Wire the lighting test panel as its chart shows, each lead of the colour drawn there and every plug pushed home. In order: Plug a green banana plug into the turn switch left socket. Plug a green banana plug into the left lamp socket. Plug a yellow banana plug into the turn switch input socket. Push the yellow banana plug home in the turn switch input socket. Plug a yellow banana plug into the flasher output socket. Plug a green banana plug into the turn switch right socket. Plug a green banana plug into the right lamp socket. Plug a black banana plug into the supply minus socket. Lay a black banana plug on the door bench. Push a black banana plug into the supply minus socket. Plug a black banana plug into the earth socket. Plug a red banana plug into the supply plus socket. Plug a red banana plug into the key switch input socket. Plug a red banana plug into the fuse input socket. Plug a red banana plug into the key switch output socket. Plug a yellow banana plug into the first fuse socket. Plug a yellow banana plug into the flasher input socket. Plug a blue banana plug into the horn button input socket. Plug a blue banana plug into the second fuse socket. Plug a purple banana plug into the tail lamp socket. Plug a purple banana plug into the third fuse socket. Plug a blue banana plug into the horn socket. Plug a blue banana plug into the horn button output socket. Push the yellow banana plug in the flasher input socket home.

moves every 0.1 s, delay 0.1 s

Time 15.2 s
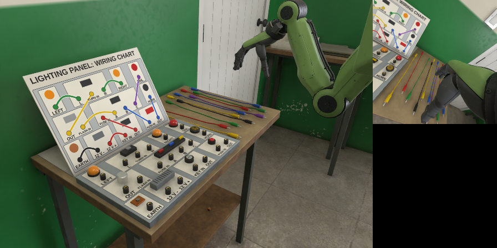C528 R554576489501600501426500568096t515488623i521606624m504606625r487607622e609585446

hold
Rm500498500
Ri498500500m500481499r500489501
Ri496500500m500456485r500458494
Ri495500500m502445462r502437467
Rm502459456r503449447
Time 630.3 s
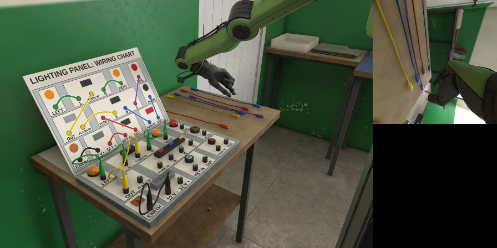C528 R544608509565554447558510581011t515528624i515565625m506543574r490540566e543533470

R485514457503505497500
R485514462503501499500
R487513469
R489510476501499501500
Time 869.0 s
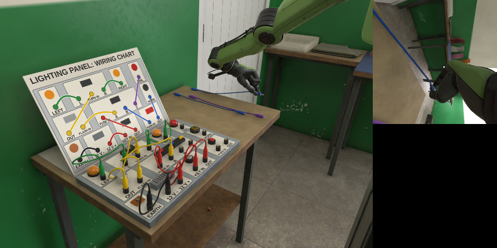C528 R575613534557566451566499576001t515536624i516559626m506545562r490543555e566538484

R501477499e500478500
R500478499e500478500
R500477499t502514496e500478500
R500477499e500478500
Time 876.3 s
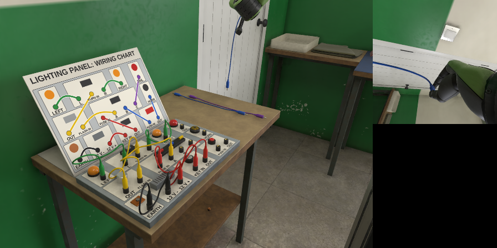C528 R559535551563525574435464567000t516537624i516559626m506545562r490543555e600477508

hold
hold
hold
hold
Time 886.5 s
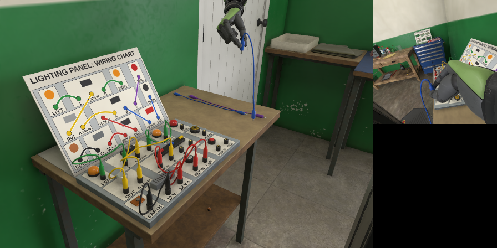C528 R544551479541570441418500443000t515538624i515560626m506545562r490543555e584466507

hold
hold
hold
hold
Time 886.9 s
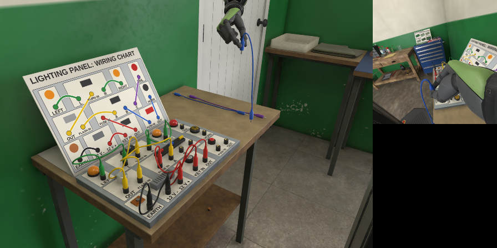C528 R544551479541570441418500443000t515538624i515560626m506545562r490543555e584466507

hold
hold
hold
hold
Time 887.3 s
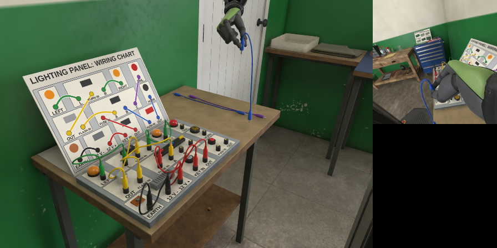C528 R544551479541570441418500443000t515538624i515560626m506545562r490543555e584466507

hold
hold
hold
hold
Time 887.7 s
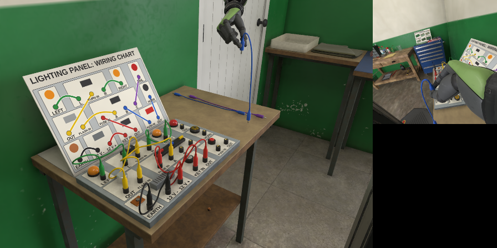C528 R544551479541570441418500443000t515538624i515560626m506545562r490543555e584466507

hold
hold
hold
hold
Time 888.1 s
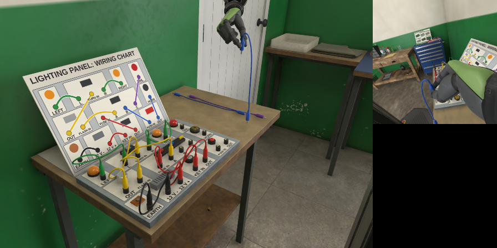C528 R544551479541570441418500443000t515538624i515560626m506545562r490543555e584466507

hold
hold
hold
hold
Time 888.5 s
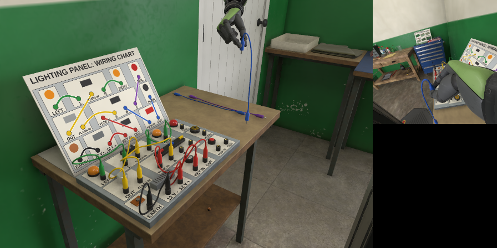C528 R544551479541570441418500443000t515538624i515560626m506545562r490543555e584466507

hold
hold
hold
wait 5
R501502500
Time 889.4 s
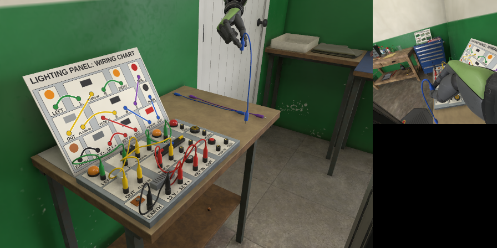C528 R544551479541570441418500443000t515538624i515560626m506545562r490543555e584466507

R501504501501501500500
R502506502502502500500
R503507502503502499500
R503508502503502499500
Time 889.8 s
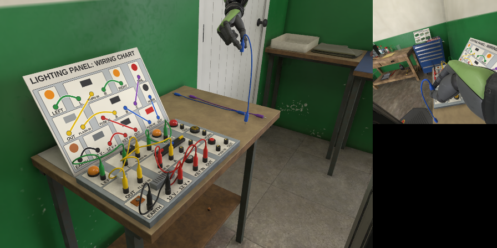C528 R544552479540570441417500444000t515538624i515560626m506545562r490543555e584467507

R503509503503502500500
R503509503502502500500
R503508503502502499500
R503508503503502499500
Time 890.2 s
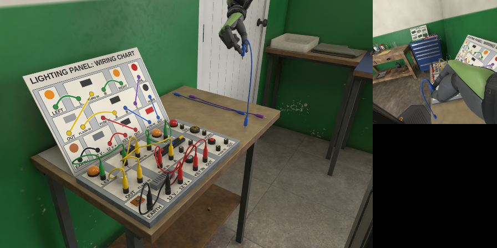C528 R546556480539572443416503447000t515538624i515560626m506545562r490543555e585467507

R503508503503502499500
R503508503502502500500
R503508503502502500500
R504508503503502499500
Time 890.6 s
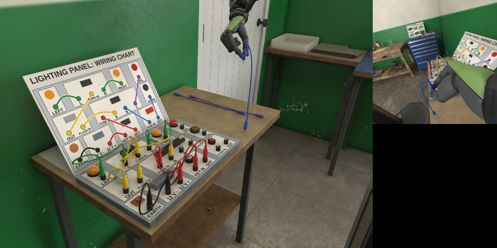C528 R547560482538574445414506449000t515538624i515560626m506545562r490543555e586468507

R503508503502503499500
R498506500500508502500
R493504497497514504500
R492504494495517504500
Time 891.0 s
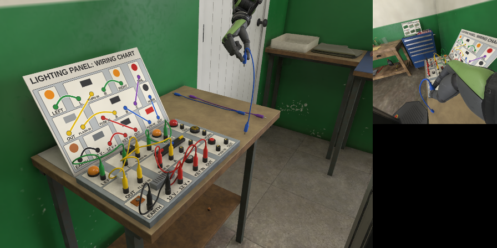C528 R547563483534576444411507456000t515538624i515560626m506545562r490543555e589470508

R492506493494517504500
R492508492494517504500
R491509491494518503500
R492511488494518503500
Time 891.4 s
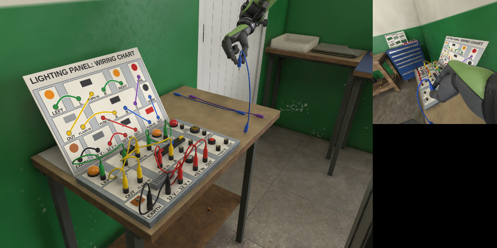C528 R543565480514572432402499479000t515538624i515560626m506545562r490543555e602478508

R493514487495518503500
R494516485496518502500t501515495i503483494
R495518484496518502500t502514495i503484494
R494520483497519502500t502517494i504481493
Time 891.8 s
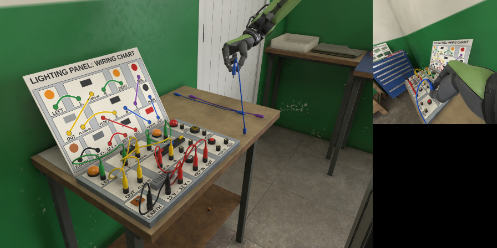C528 R538570475493566425400495505000t515538624i515559626m506545562r490543555e614490505

R492520481498519501500t502520492i503479492
R493521480499518501500t502522490i503476490
R494522479500518501500t503524489i504474488
R495523479500517500500t504527488i506471487
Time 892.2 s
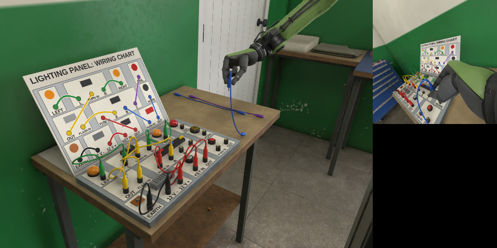C528 R534579468471563428405494532000t515538623i515559626m506545562r490543555e626505496

R495523479500516500500t504526488
R494523479501515500500
R494522478500513499500t503519492i504478491
R494520476500511499500t503521491i504476490
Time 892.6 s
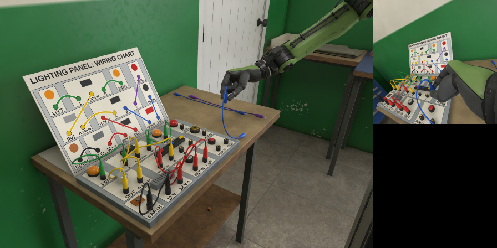C528 R531589459455563437416493554000t515538623i516559626m506545562r490543555e635522481

R494519475500509499500t503520492i504478491
R494518476500507499500t502512496i501486495
R495517476501506499500t503512496
R495515477501504499500
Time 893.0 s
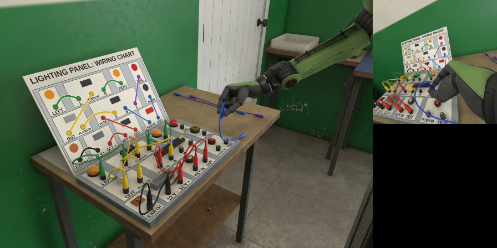C528 R528597450447563443424495565000t514538624i517559626m506545562r490543555e637534463

R496513480500503499500
R497510484500502499500
R499507488500501499500
R499504493
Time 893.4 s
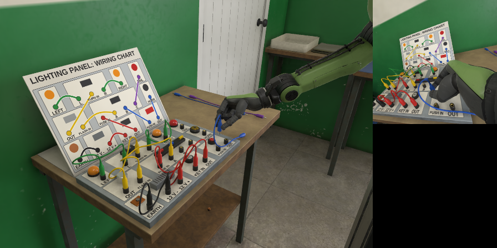C528 R526603441445564447428495569000t516537624i516559626m506545562r490543555e636541451

R500502496
hold
hold
R500500500500500500500
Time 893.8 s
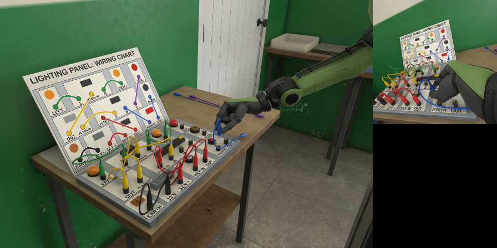C528 R525604439445564447428495569000t516537624i516559626m506545562r490543555e636542448

hold
hold
hold
hold
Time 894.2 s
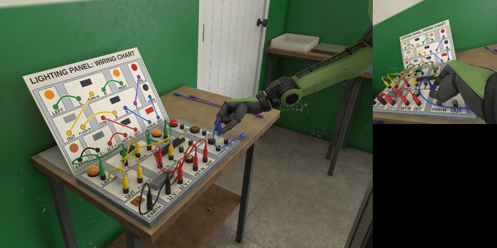C528 R525605439445564447428495569000t516537624i516559626m506545562r490543555e636542448

R500502500
R500504500499501500500
R500507499
R500509499499501500500
